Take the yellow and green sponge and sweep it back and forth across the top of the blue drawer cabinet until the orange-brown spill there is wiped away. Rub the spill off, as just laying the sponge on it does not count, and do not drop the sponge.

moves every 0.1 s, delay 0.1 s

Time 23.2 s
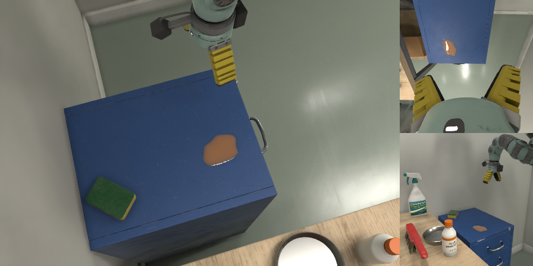C569 R498653350494600499455498589087e539608362

hold
R497499497499499501500
R493499493497496503500
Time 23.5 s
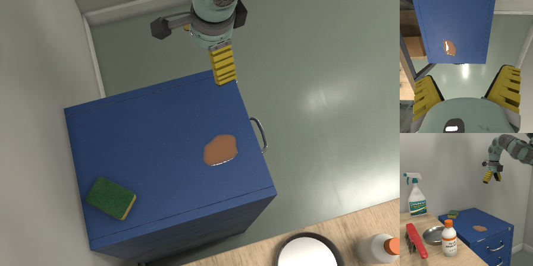C569 R497652350493600499454498589087e539608361

R485497486494492506500
R476494477491488509500e489504497
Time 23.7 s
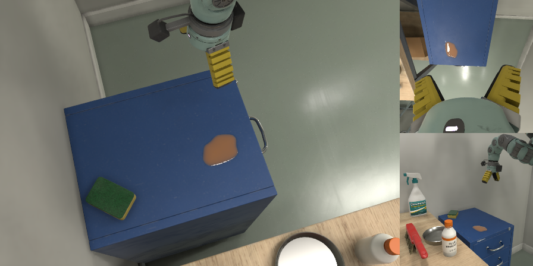C569 R495652347490599494449500586087e538607361

R468492470489485512500e483508496
R465491467488484513500e481506496
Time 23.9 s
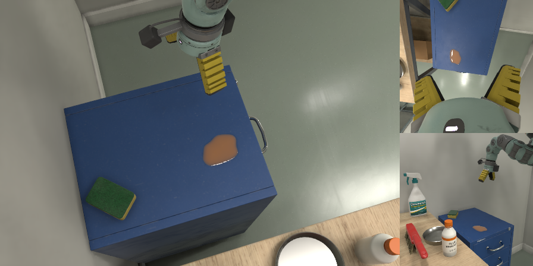C569 R488650340483597485440502580087e534609360

R464490465487484514500e478508497
R463489465486483514500e477507499
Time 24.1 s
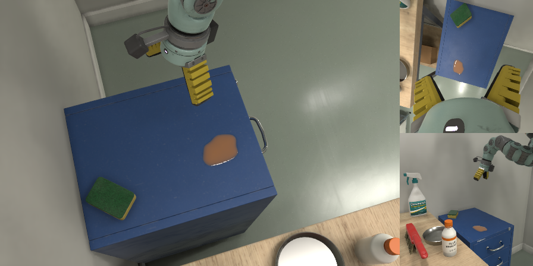C569 R480649333477594474431503572087e529611359

R462488466485484514500e474508501
R461487465485485514500e471509502
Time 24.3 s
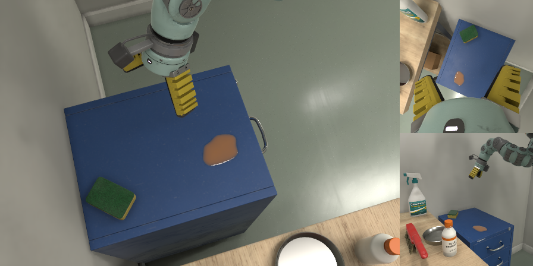C569 R472646325472588461422503563087e523612359

R459486466484486515500e469508503
R458486467482487514500
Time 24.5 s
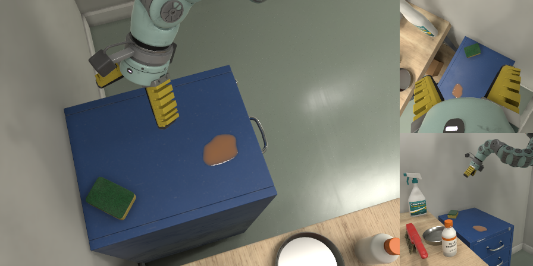C569 R464644317468580449416501554087e516614359

R460486471482490512500
R464487476483493510500
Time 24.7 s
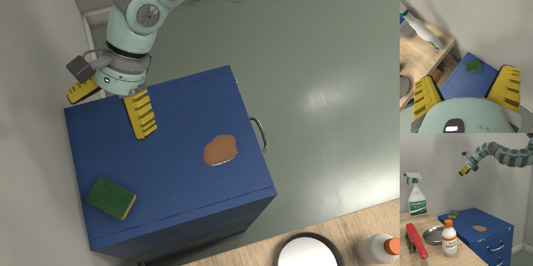C569 R455641310466570437412500547087e508614360

R472490484486495508500
R482493491490498505500
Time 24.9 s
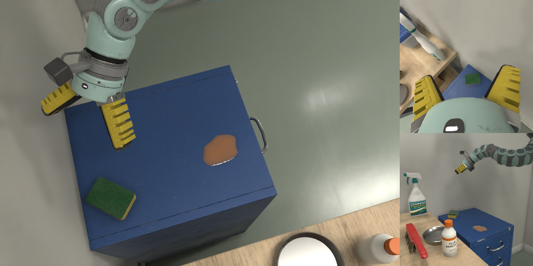C569 R448639306465561429410500544087e502615361

R491496496
R497499499497500501500
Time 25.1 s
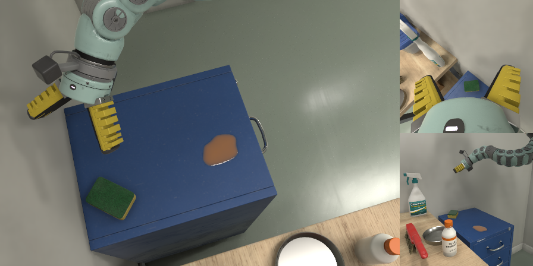C569 R446638305464558426410500543087e500615362

hold
hold
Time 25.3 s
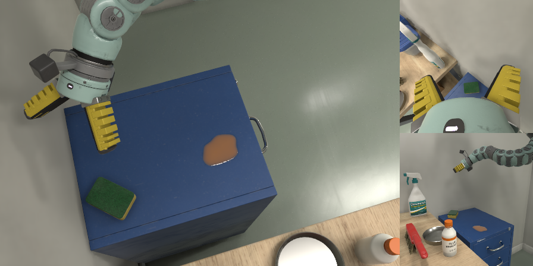C569 R446638305464556425410500543087e500616362

hold
R500501499
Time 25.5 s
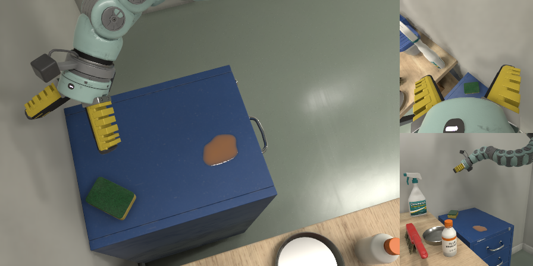C569 R446638305464556425410500543087e501616362

R500504499e499506500
R500509500e499511500
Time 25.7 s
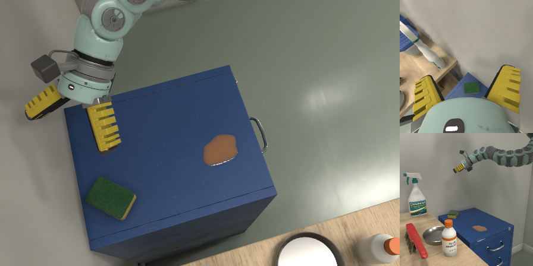C569 R446639305464556425410500543087e500617362

R501514500e500515500
R500518501e499517500
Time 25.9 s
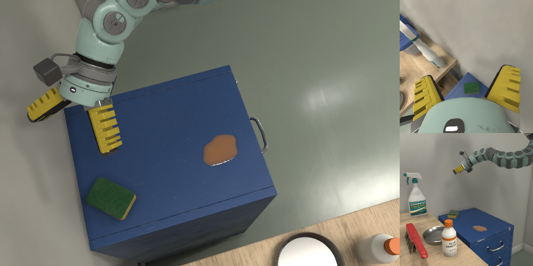C569 R446642305464556425410500543087e500620362

R500521500e499520500
R500525500e499523501
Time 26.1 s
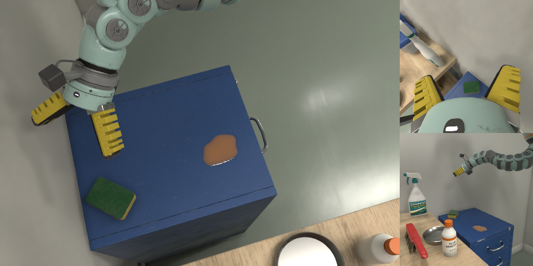C569 R446647305464556425410500543087e500624362

R500523500e499522501
R500521501e499521500
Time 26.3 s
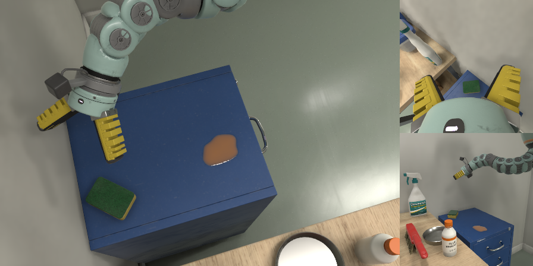C569 R446652305464556425410500543087e500629363

R500521500e499521500
R500521500e499521500
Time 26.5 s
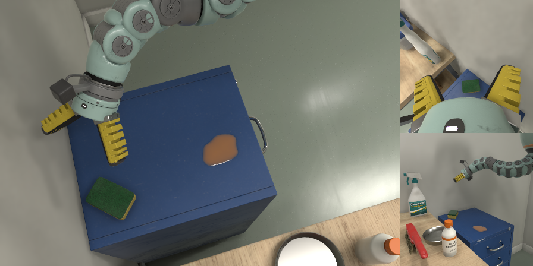C569 R446656305464556425410500543087e500634363

R500521500e499521500
R500520500e499521500
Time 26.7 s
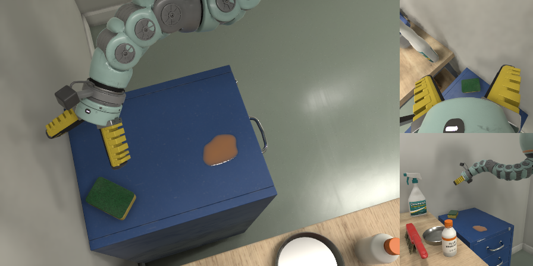C569 R446661305464556425410500543087e500638363

R500519500e499520500
R500519500e499520500
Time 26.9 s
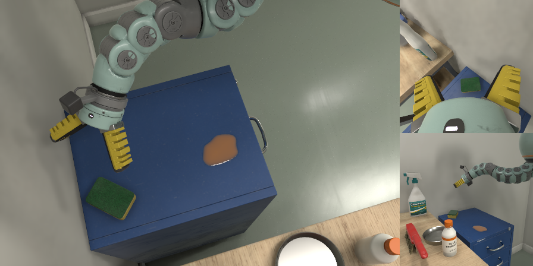C569 R446665305464556425410500543087e500643363

R500520500e500520500
R500520500e500520500
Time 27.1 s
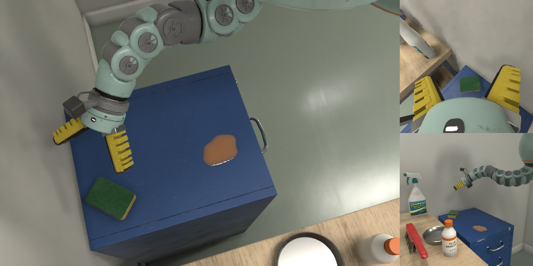C569 R446670305464556425410500543087e500647363

R500519500e500519500
R500519500e500519500
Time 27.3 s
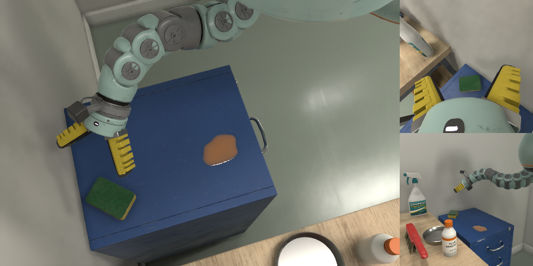C569 R446674305464556425410500543087e500651363

R500519500e500519499
R500520500e500521499
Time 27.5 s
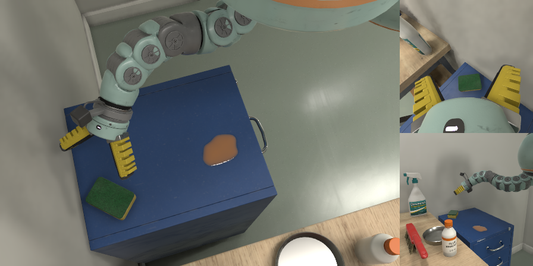C569 R446678305464556425410500543087e500655363

R500522500e499523500
R500522500e500522500
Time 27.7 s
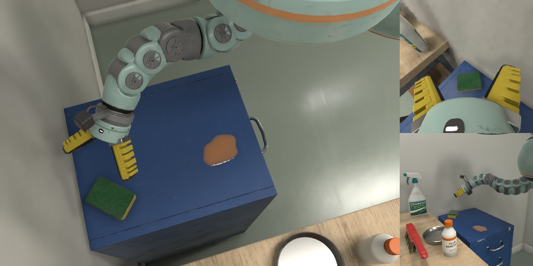C569 R446683305464556425410500543087e500660363

R500523500e500522500
R500523500e500522500
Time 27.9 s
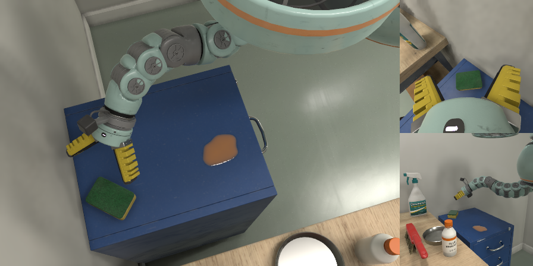C569 R446688305464556425410500543087e500665363

R500522500e500522500
R500520500e499521500
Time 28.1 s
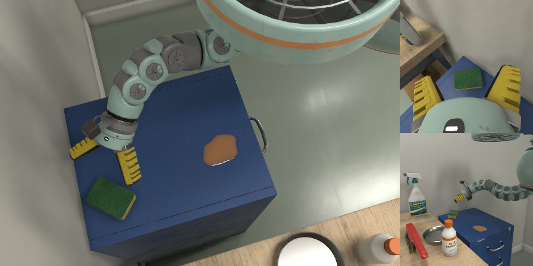C569 R446693305464556425410500543087e500670363

R501520500e500521500
R501520500e500520500
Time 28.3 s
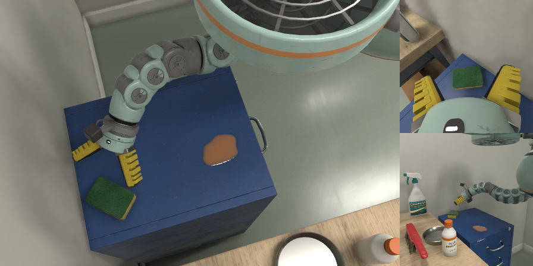C569 R446697305464556425410500543087e500674363

R500520500e499520500
R499517500e499519499
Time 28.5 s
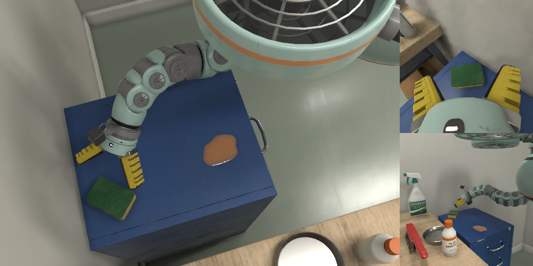C569 R446701305464556425410500543087e500679363

R500513500e499517498
R501508500e500511499
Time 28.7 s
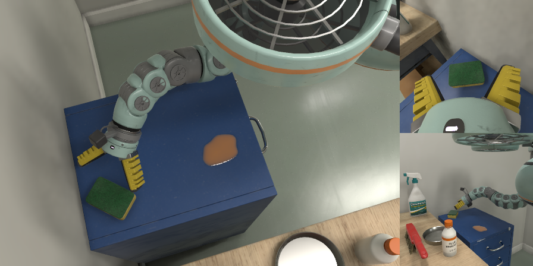C569 R446704305464556425410500543087e500683362

R500504500
R499501500
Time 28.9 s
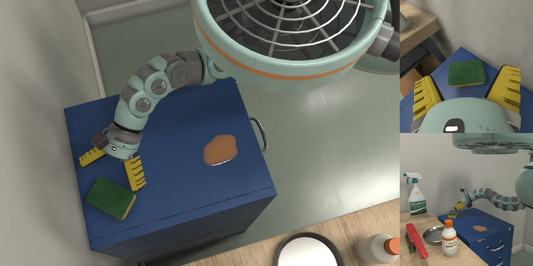C569 R446705305464556425410500543087e500684362

hold
hold
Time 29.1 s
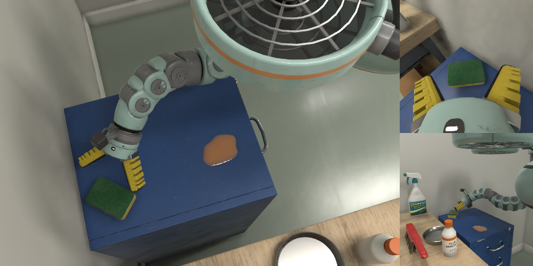C569 R446705305464556425410500543087e500684362

hold
hold
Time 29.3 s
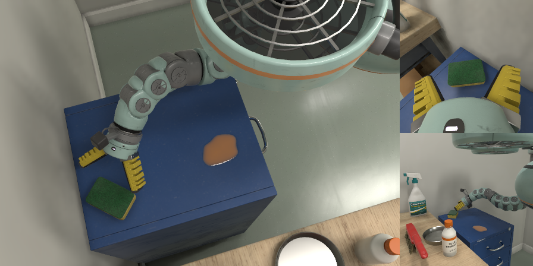C569 R446705305464556425410500543087e500684362

hold
hold
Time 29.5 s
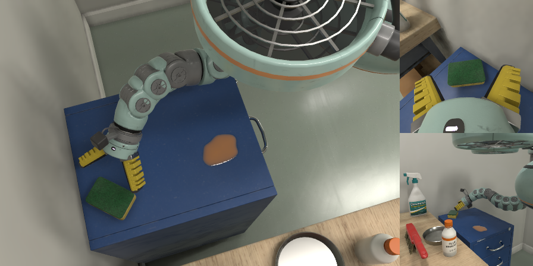C569 R446705305464556425410500543087e500684362

hold
hold
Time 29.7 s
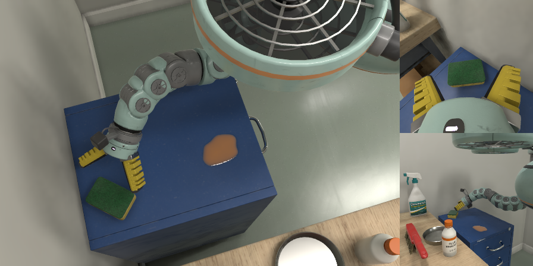C569 R446705305464556425410500543087e500684362

R500504496
R499508492501500500500
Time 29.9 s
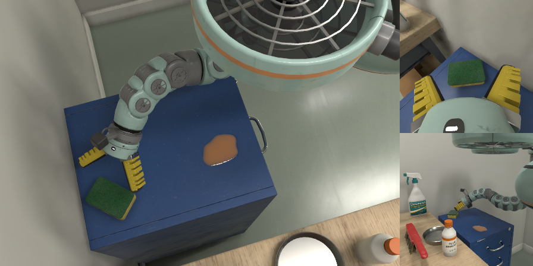C569 R446706304464556425410500543087e500684362

R498514489
R497519488
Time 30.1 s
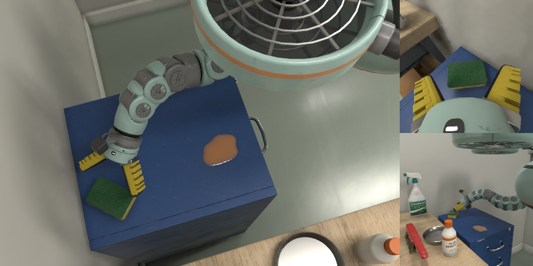C569 R446709302464557426410500543087e499685362

R496523489
R496523490
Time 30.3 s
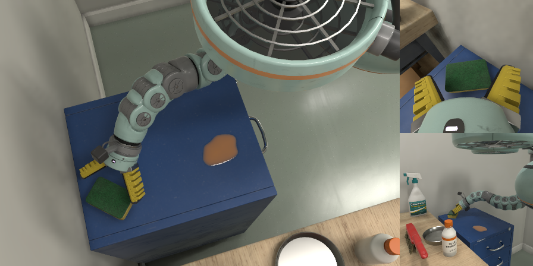C569 R445714299464557426410500543087e496686363

R498518493
R500512497e494500504
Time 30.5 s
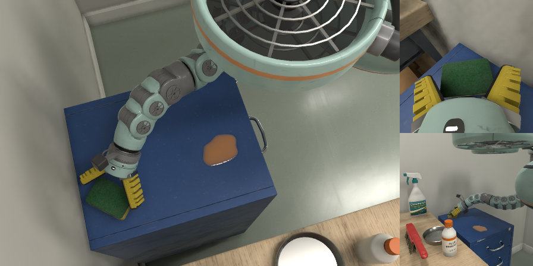C569 R444718297464557426410500543087e494688363

R500507499
hold
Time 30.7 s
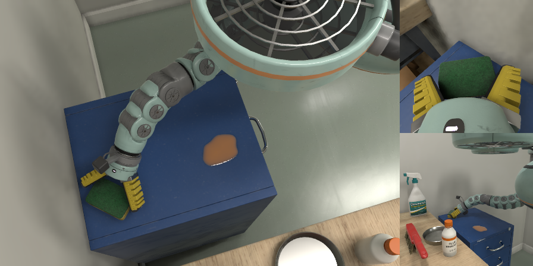C569 R444719297464557426410500543087e493687364

R500501500
R500501500500500500490
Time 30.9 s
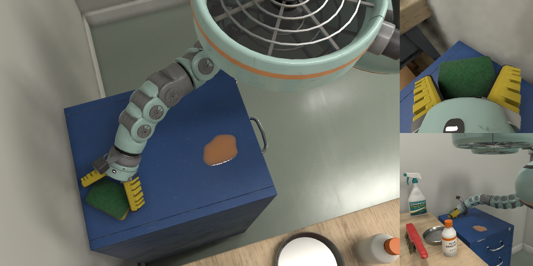C569 R444719297464557426410500543087e493687364

R500501500500500500490
R500501500500500500490
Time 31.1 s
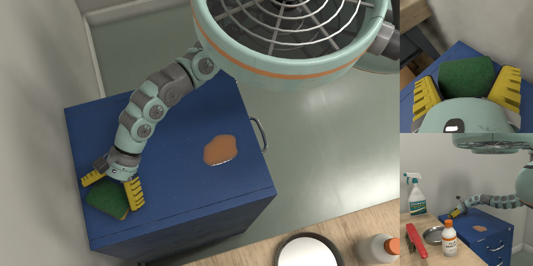C569 R444719297464557426410500543087e493687364

hold
R500501500500500500490
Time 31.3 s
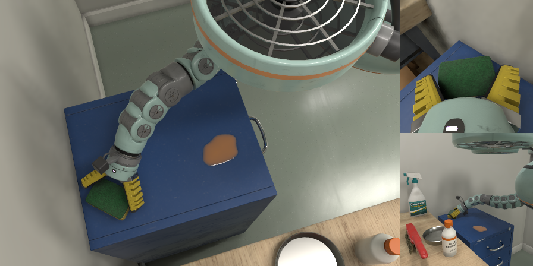C569 R444719297464557426410500543081e493687364

R500501500500500500490
R500501499500500500490
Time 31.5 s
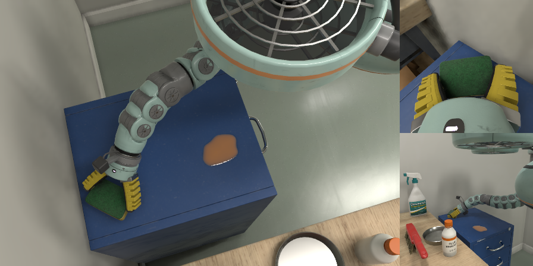C569 R444719297464557426410500543074e493687364

R500501499500500500490
hold
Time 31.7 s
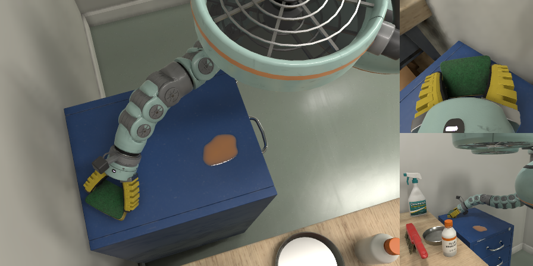C569 R444719297464557426410500543069e493687364

R501502500500500500493
hold
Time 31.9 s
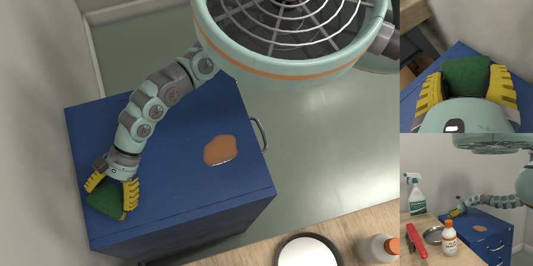C569 R444719297464557426410500543066e493687364

hold
hold
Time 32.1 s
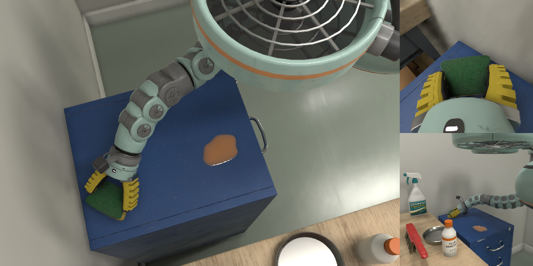C569 R444719297464557426410500543066e493687364

hold
R504497500500500500507
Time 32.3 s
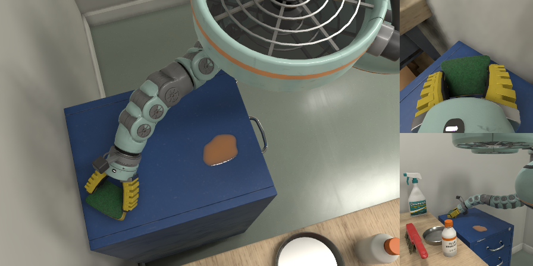C569 R444719297464557426410500543066e493687364

R510491501
R520486503500504500500
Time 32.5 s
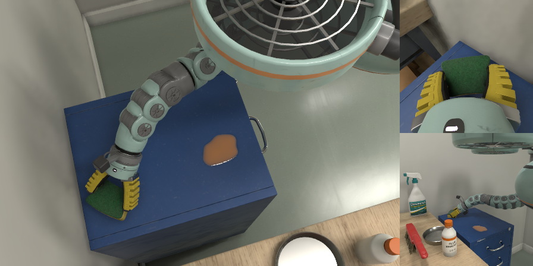C569 R446717298464557426410500544065e496687363

R529485506500509500500
R534489509500514500500
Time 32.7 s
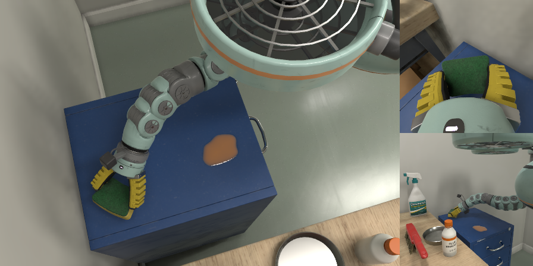C569 R452714299460556428413500548066e506685361

R536493510501515500500
R538494510501515500500
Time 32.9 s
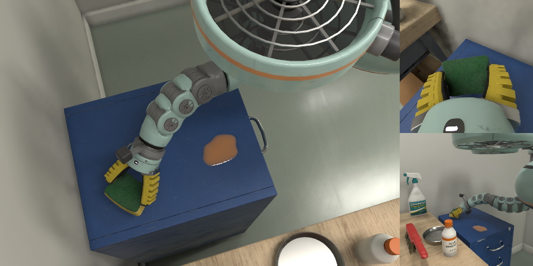C569 R459712302453557433418500557066e518683359

R541495511500514500500
R544497512500514500500e550507510
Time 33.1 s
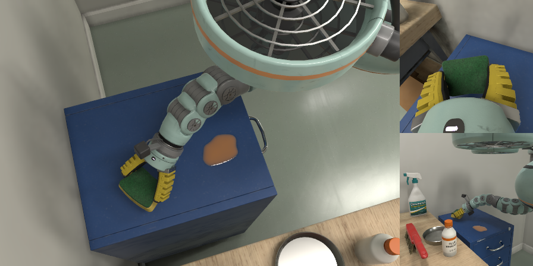C569 R468711305446557438424500565066e530683360

R546499512500515500500e545514513
R546498512500515500500e540515515
